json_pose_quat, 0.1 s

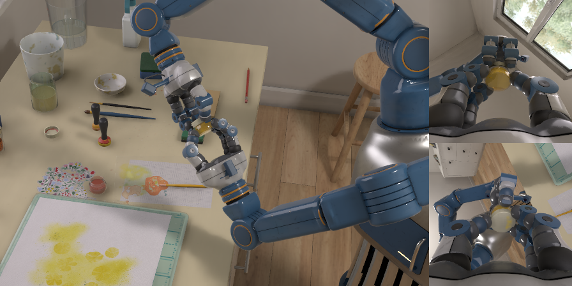R 470 -326 266, -5 74 -67, 0 -67 -74, 25, tips 0 -24 114, 17 24 117, -17 25 117. L 471 -300 238, 4 -75 66, 99 -5 -12, 25, tips 0 24 115, 14 -25 117, -21 -22 117. Camera 1175 610 1142, -49 -61 -63, -80 60 5
{"right": {"position": [0.470, -0.326, 0.266], "rotation": [0.406, -0.913, -0.010, 0.021], "gripper": 0.025, "thumb": [0.000, -0.024, 0.114], "index": [0.017, 0.024, 0.117], "middle": [-0.017, 0.025, 0.117]}, "left": {"position": [0.471, -0.300, 0.238], "rotation": [0.611, 0.257, 0.320, -0.677], "gripper": 0.025, "thumb": [0.000, 0.024, 0.115], "index": [0.014, -0.025, 0.117], "middle": [-0.021, -0.022, 0.117]}}

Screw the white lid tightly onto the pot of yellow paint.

{"right": {"rotation": [0.407, -0.913, -0.005, 0.023], "gripper": 0.010, "thumb": [0.001, -0.007, 0.104], "index": [0.006, 0.008, 0.109], "middle": [-0.014, 0.008, 0.108]}, "left": {"rotation": [0.615, 0.258, 0.317, -0.674], "gripper": 0.011, "thumb": [0.000, 0.005, 0.104], "index": [0.015, -0.008, 0.109], "middle": [-0.015, -0.007, 0.109]}}
